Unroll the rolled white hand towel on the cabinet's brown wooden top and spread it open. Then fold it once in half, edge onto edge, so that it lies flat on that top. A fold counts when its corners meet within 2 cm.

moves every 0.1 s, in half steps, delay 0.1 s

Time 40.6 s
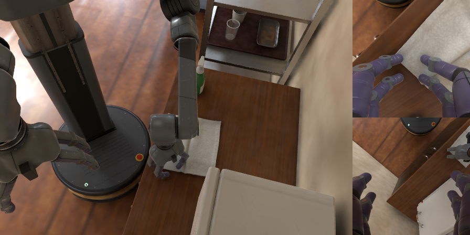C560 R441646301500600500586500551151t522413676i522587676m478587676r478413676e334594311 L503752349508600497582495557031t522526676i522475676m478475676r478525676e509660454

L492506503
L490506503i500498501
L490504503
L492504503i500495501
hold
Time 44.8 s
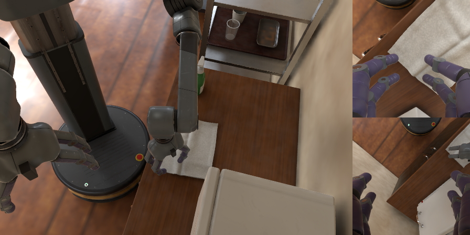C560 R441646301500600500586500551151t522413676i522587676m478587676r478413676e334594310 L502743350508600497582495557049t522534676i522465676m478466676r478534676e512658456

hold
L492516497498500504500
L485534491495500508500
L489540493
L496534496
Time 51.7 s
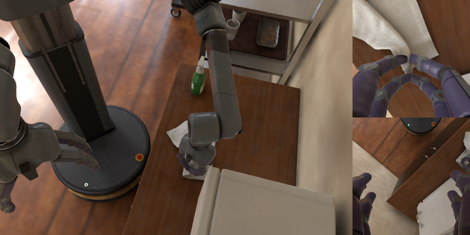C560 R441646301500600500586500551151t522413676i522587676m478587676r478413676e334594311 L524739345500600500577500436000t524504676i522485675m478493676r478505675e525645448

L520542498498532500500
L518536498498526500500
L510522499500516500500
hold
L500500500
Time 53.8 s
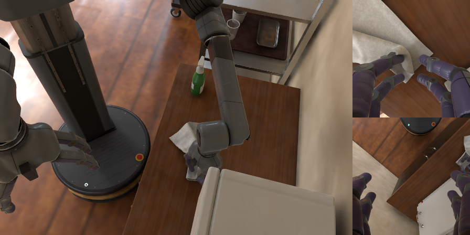C560 R441646301500600500586500551151t522413676i522587676m478587676r478413676e334594311 L531742342500600500557500418037t522529676i522472676m478473676r478527676e526644444

L476464550e515490555
L463482580e515484577
L454492596500502502500
L451494603
L449496605
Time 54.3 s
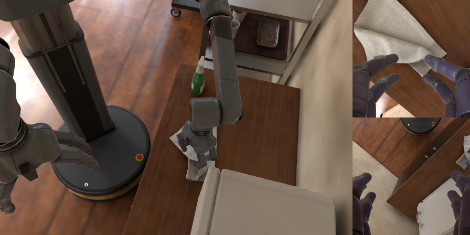C560 R441646301500600500586500551151t522413676i522587676m478587676r478413676e334594310 L524735357500600499557499418050t522534676i522466676m478466676r478534676e529640460

L451494603
L454496596
L459496586
L470496565
L480498544
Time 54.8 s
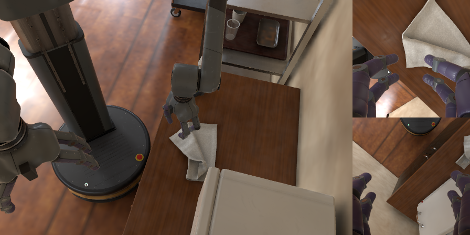C560 R441646301500600500586500551151t522413676i522587676m478587676r478413676e334594311 L511733386500600499557499418050t522534676i522465676m478466676r478534676e534625482

L490500521
L495500506
L500500500
hold
hold
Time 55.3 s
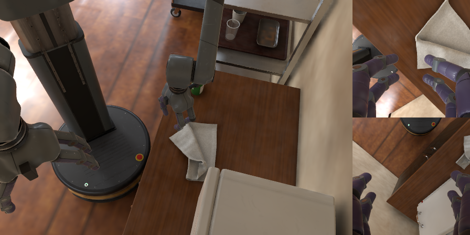C560 R441646301500600500586500551151t522413676i522587676m478587676r478413676e334594311 L509733390500600500557500418050t522534676i522465676m478466676r478534676e534624484

hold
L501506494498490498500t500498500i500503500m500503500r500497500
L503510484496476498500t500493499i500510498m500510498r500490498
L504516474496462500500t500498499i500503499m500504499r500497499
L505518467494454501500t500493498i500510497m500511497r500490497
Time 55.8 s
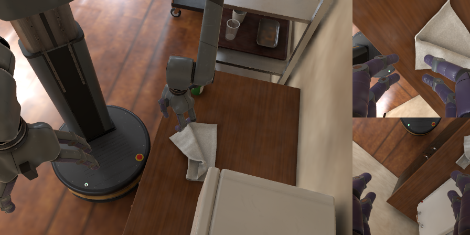C560 R441646301500600500586500551151t522413676i522587676m478587676r478413676e334594311 L509735387500600498566498425040t522530675i522471675m478471675r478529675e533627482

L507520465492448501500t500502501i500497501m500496501r500503501
L507522463492446501500m500496501
L507524463492446501500
L507522463492448501500
L504520472492454499500
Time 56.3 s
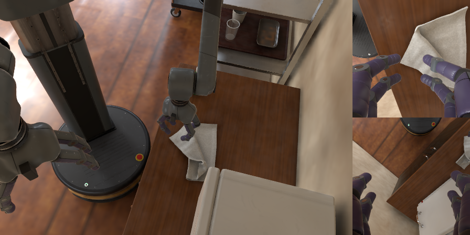C560 R441646301500600500586500551151t522413676i522587676m478587676r478413676e334594311 L511741377501600492594496466043t522532676i522469676m478469676r478531676e528636479

L502518480494464499500
L503522486496480500500
L503530492498492500500
L500534496
L500530500
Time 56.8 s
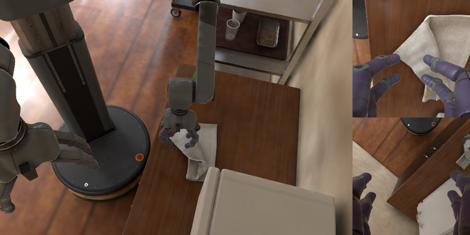C560 R441646301500600500586500551151t522413676i522587676m478587676r478413676e334594311 L512747373503599489599495489043t522532676i522469676m478469676r478531676e525641477

L500516500
L500504500
hold
hold
hold
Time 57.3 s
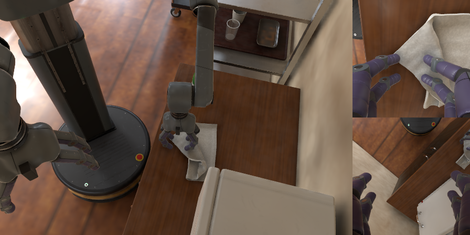C560 R441646301500600500586500551151t522413676i522587676m478587676r478413676e334594311 L512751373504599489599495489043t522532676i522469676m478469676r478531676e524643476

L500502500
L500504500
hold
L500502500
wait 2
L502504500t500495500i500504500m500504500r500496500
L506504499
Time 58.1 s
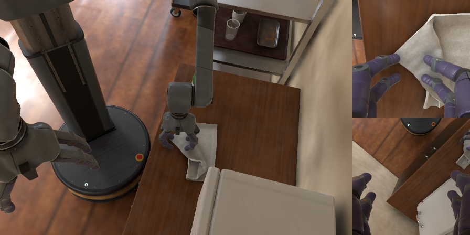C560 R441646301500600500586500551151t522413676i522587676m478587676r478413676e334594311 L512751373504599489599495489043t522532676i522469676m478469676r478531676e524643476

L508504499t500495500m500504500r500496500
L508506499t500495500i500504500m500504500r500496500
L508506499t500495500i500504500m500504500r500496500
L510506499t500495500m500504500r500496500
L510506499t500495500i500503501m500504500r500496500
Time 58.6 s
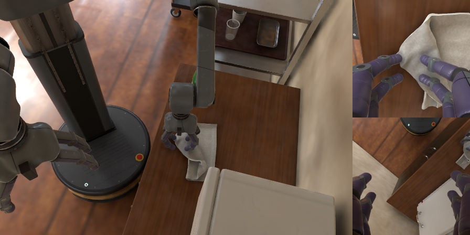C560 R441646301500600500586500551151t522413676i522587676m478587676r478413676e334594311 L514752372504599489599495489030t522524676i522475675m478475676r478524676e524643476

L510504499t500495500i500503501m500504500r500496500
L510504501t500496500i500504500m500504500r500496500
L510506501t500496500i500504500m500504500r500496500
L510506499t500496500i500504500m500504500r500496500
L510504499t500497501i500504501m500504501r500496501
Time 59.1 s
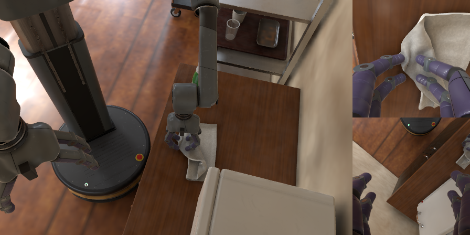C560 R441646301500600500586500551151t522413676i522587676m478587676r478413676e334594311 L516752372504599489599495489018t522516675i522479675m478480676r478519675e524642476

L508504501t500497501i500504501m500504501r500496501
L506506501t500497501i500504500m500505500r500496500
Lt500496501i500505500m500506500r500494500
Lt500496501i500505500m500506500r500495500
Lt500496500i500505500m500506500r500495500
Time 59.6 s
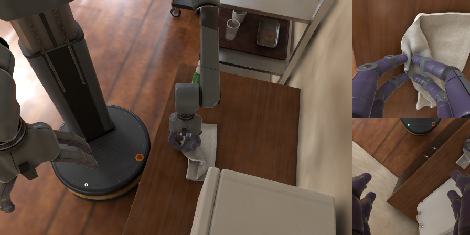C560 R441646301500600500586500551151t522413676i522587676m478587676r478413676e334594311 L517751372504599489599495489005t522509676i522485676m478488676r478511676e525642475

Lt500500499i500505500m500506500r500495500
Lt500501500i500506500m500506500r500495500
Li500506500m500507500r500494500
L500506502i500502499m500504499r500496499
Lt500491496i500514494m500515492r500485493
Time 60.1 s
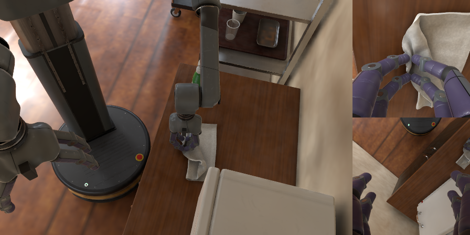C560 R441646301500600500586500551151t522413676i522587676m478587676r478413676e334594311 L517751372504599489599495489002t522510676i522488677m478492678r478508678e525642475

Lt500482491i500525487m500527484r500473485
L504496502504496502500t500477488i500533482m500535479r500466479
L510478505508492503500
L521462506512486505500
L527454510515480507500m500533480
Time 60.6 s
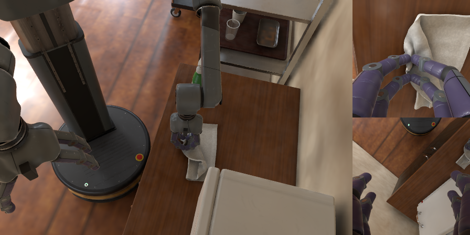C560 R441646301500600500586500551151t522413676i522587676m478587676r478413676e334594311 L519748373503600494600497493000t522508675i522490676m478494677r478507677e526641475

L533456513510474505500
L538466517504470504500
L540476519502468502500
L544482518500466500500
L544492516500466500500
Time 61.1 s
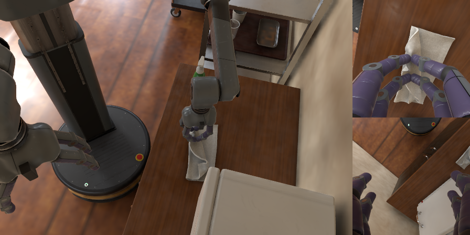C560 R441646301500600500586500551151t522413676i522587676m478587676r478413676e334594311 L527739376500600500599500516000t522508675i522490676m478494677r478507677e528637477

L542502516500468500500
L539510515500468500500
L539516515500468500500
L537522515500470500500
L531530511500474500500
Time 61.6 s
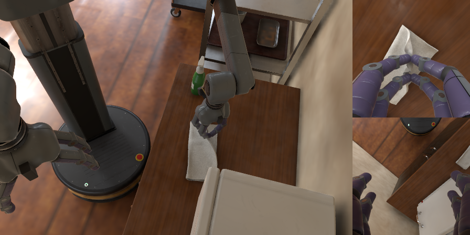C560 R441646301500600500586500551151t522413676i522587676m478587676r478413676e334594311 L540741381500600500587501549000t522507675i522490676m478494677r478507677e528636479

L525534508500478498500
L521534506500484498500
L514524503500490500500
L506510501
L500502500500498498500
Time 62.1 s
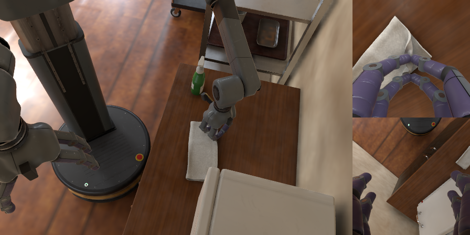C560 R441646301500600500586500551151t522413676i522587676m478587676r478413676e334594311 L545748383499600500579501562000t522507675i522490676m478494677r478507677e526639478

hold
hold
L504500504
L506500505t500485492i500523487m500524486r500476486
L506500505t500500498i500505496m500504495r500496495
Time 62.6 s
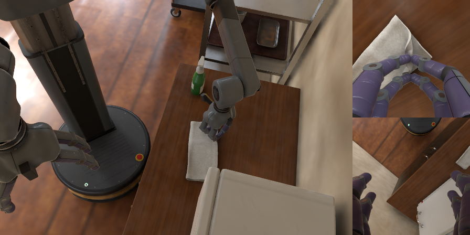C560 R441646301500600500586500551151t522413676i522587676m478587676r478413676e334594311 L546749383500600500578500562000t522507675i522490676m478494677r478507677e527639478

L506500505t500511500i500491500m500488499r500511499
L506498505t501513501i500489501m500486500r500513500
L504498504t501513501i500487501
L502500502t500505501i500494501r500507501
Li500498500
